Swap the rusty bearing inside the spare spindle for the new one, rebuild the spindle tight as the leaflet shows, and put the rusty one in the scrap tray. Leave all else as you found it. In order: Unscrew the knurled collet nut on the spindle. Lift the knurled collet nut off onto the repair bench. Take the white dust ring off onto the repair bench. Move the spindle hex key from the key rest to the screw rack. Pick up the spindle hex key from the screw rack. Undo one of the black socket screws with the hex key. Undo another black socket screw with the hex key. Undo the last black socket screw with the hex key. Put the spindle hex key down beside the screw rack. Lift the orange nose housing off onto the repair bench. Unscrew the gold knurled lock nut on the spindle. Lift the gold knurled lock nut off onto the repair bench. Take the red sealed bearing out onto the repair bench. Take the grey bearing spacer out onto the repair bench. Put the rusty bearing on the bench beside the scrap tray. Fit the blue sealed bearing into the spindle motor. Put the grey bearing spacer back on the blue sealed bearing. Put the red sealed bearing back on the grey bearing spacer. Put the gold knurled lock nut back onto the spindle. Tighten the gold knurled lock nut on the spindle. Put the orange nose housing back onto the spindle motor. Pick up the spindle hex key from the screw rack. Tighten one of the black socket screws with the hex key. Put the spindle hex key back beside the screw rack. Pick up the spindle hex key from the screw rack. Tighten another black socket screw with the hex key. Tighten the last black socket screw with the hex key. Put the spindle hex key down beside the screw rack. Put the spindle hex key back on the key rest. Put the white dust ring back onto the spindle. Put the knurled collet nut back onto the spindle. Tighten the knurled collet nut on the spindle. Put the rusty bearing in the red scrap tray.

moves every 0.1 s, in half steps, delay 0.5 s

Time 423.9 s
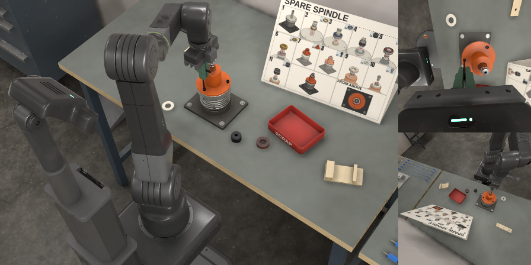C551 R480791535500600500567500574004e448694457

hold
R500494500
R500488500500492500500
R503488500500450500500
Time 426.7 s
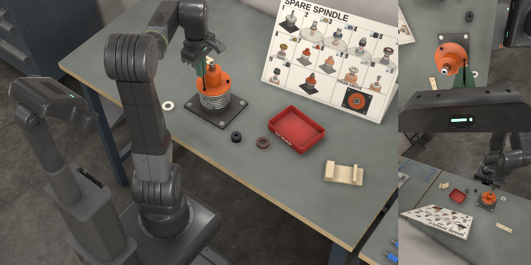C551 R478790536500600500449500414004e448694458

R500498497501474502500
hold
hold
R502508499499500498500
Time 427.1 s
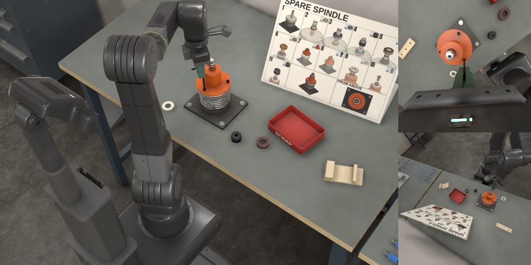C551 R478790536500600500523500403004e448694457

R502514499499508498500
R498510501500548500500
R500504503502592499500
R500502503500614500500
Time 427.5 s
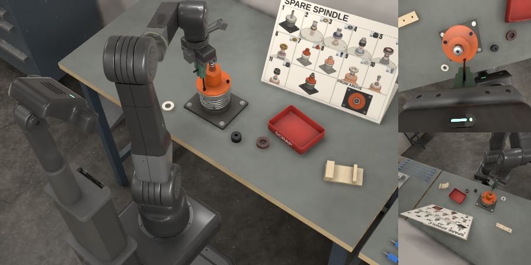C551 R478790535500600500561500421004e448694456

R501502504500618500500
R503502503500620500500
R503502503499620498500
R504502502499620498500
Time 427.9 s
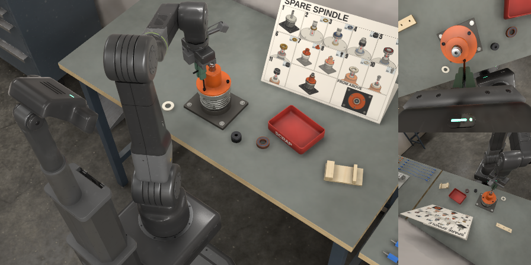C551 R478791535500600500549500413004e448694457

R504502502500620500500
R506502500500620500500
R506502500500618500500
R506502498500618500500
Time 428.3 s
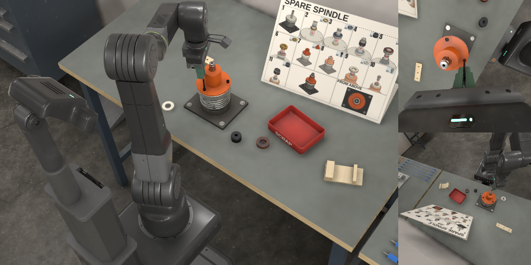C551 R478791536500600500466500406004e448694458

R506502498500620500500
R505502496500620500500
R505502496500620500500
R503502495500620500500
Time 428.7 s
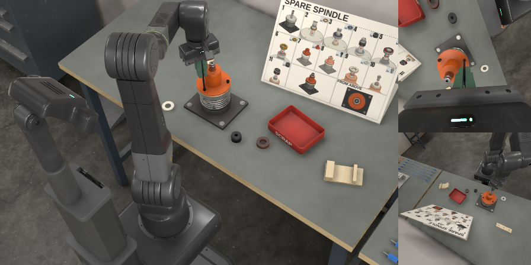C551 R479791537500600500406500467004e448694459

R503502495500620500500
R500502494500620500500
R500502494500620500500
R500502494500618500500
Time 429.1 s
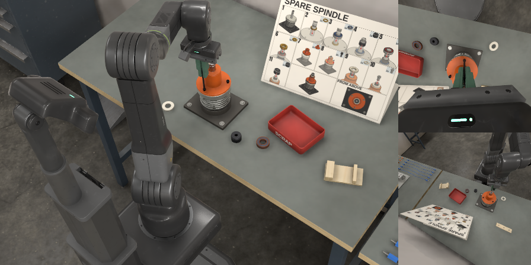C551 R480791537500600500414500551004e448694459

R498502494500618500500
R498502494500620500500
R496502495502620499500
R496502498500620500500
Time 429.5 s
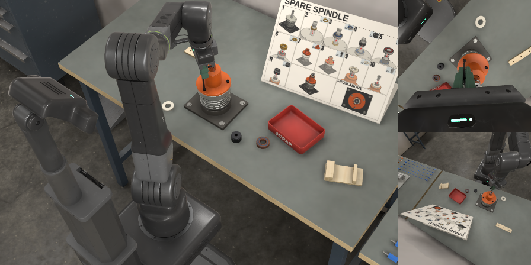C551 R480791536500600500486500599004e448694458

R496502498500612500500
R499502498500570500500
R500502500502526499500
hold
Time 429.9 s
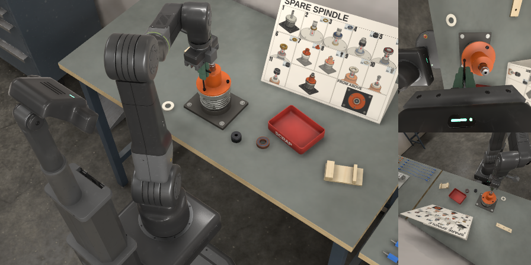C551 R480791535500600500567500574004e448694457

hold
R502496499
R502488499500492500500
R503488500500450500500
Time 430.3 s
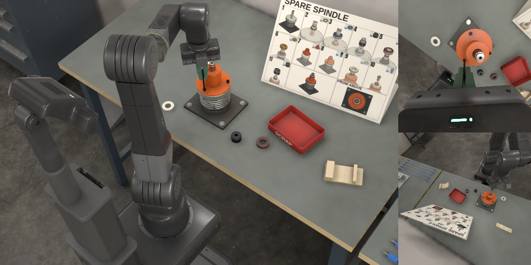C551 R479791535500600500600500510004e448694457

R504494502500406500500
R504500502500386500500
R504500502500382500500
R504500502500382500500
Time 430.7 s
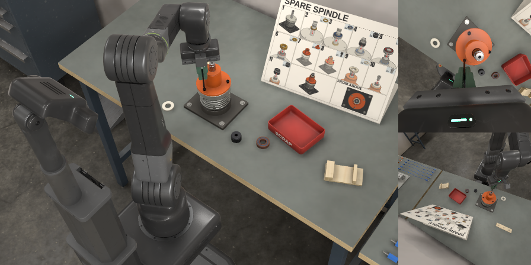C551 R479791535500600500600500508004e448694457

R503498503500382500500
R500498503500382500500
R498500504498382501500
R498500504498382501500
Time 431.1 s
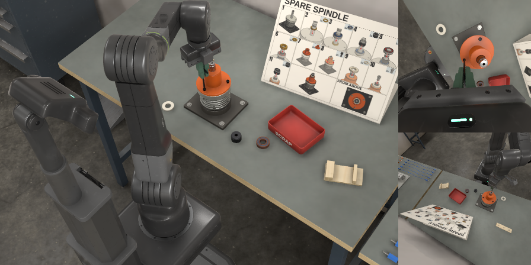C551 R480790535500600500580500561004e448694456

R498500504500382500500
R497498503500380500500
R496500501500380500500
R497500500500382500500
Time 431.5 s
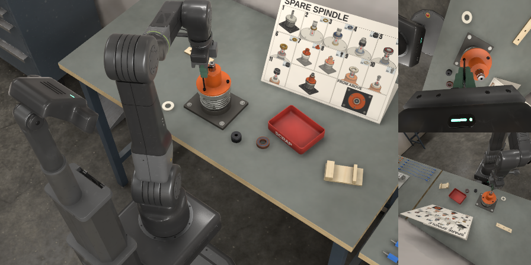C551 R480790536500600501504499600004e448694457

R497500500500382500500
R496498498500382500500
R496498498500382500500
R495498497500382500500
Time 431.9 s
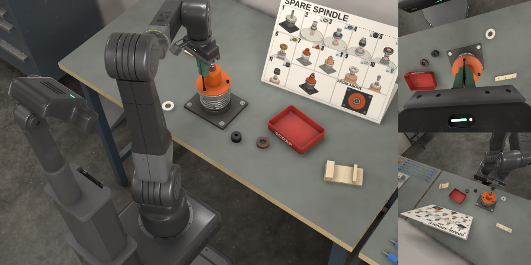C551 R480790537500600500425500566004e448694458

R496500495500382500500
R496500495500382500500
R499500496500380500500
R500500494500380500500
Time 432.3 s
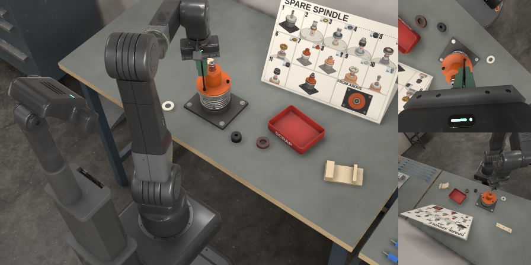C551 R479790537500600499400500496004e448694459

R500498494500382500500
R500498494500382500500
R500500494500390500500
R502500496500430500500
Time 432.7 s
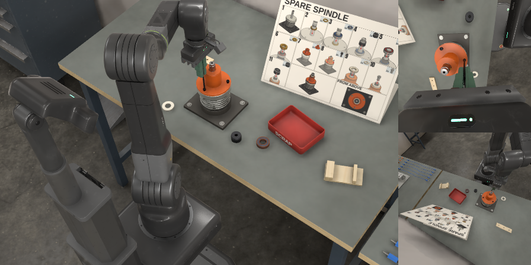C551 R478790536500600499449500414004e448694458

R500498497500474500500
hold
hold
R500508500
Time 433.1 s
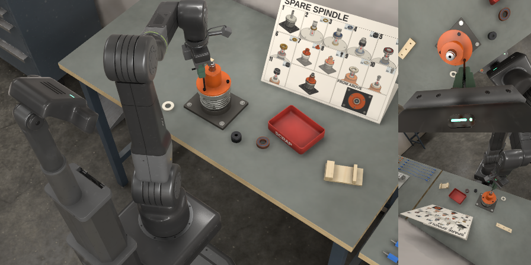C551 R478790536501600500534500406004e448694457

R500514500501508502500
R500510500501548502500
R500504503500592500500
R500502503500614500500
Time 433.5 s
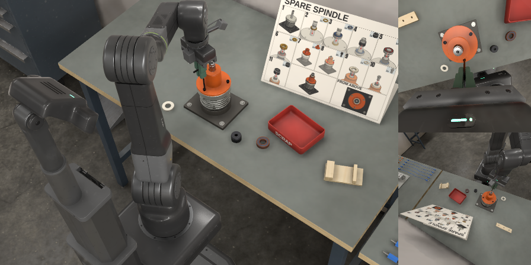C551 R478790535501600500561500421004e448694456

R501502504500620500500
R501502504500620500500
R503502503500620500500
R504502502500620500500
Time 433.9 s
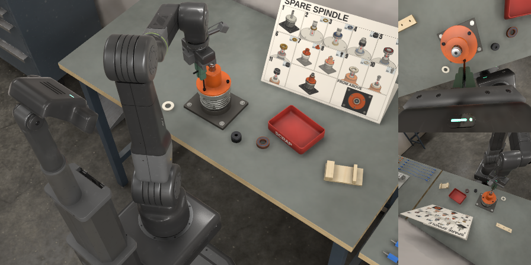C551 R478791535500600500549500413004e448694457

R504502502500618500500
R504502502500618500500
R506502500500620500500
R507502499500620500500
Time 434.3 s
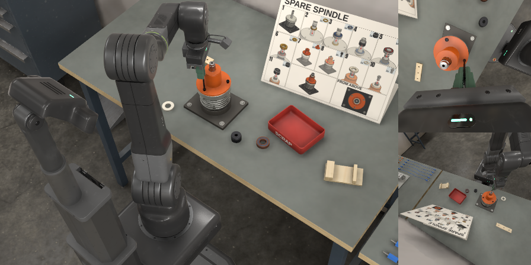C551 R478791536500600500476500403004e448694458

R506502498500620500500
R505502496500620500500
R505502496500620500500
R503502495500620500500
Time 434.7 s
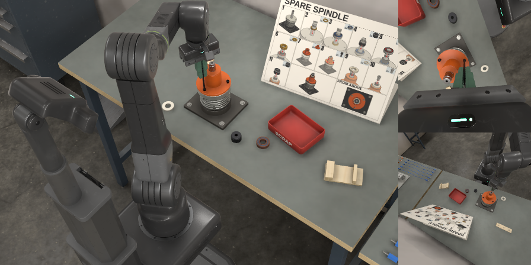C551 R479792537500600500406500466004e448694459

R503504495500620500500
R502504493500618500500
R500504494500618500500
R500504494500620500500
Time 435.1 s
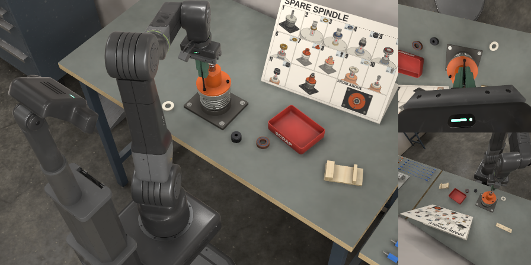C551 R480792537500600500414500552004e448694459

R498504494500620500500
R498504494500620500500
R496504495500618500500
R497504497500618500500
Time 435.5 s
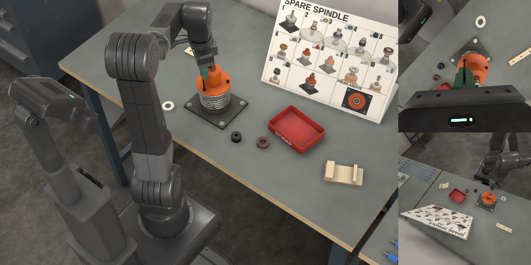C551 R480792536500600500485500599004e448694458

R496504498500612500500
R497504500500572500500
R499504498
R500504500500504500500
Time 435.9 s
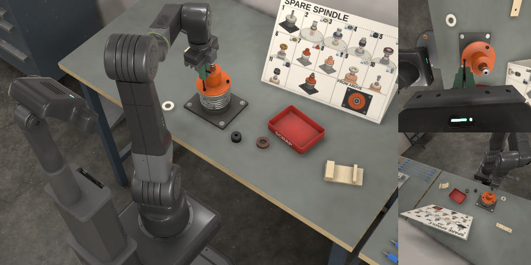C551 R480792535500600500559500581004e448694457

hold
R502502499
R502496499
R502490499500492500500
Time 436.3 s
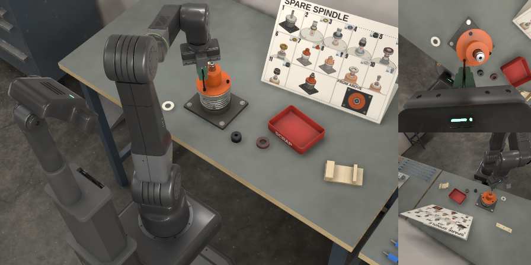C551 R479792535500600500599500513004e448694457

R503488500500452500500
R503494500500406500500
R504498502500386500500
R504500502500382500500
R504500502500382500500
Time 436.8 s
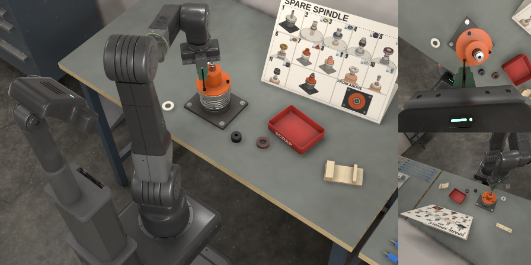C551 R479792535500600500600500508004e448694457

R503500503500382500500
R501500504500382500500
R500500503500382500500
R497498503500382500500
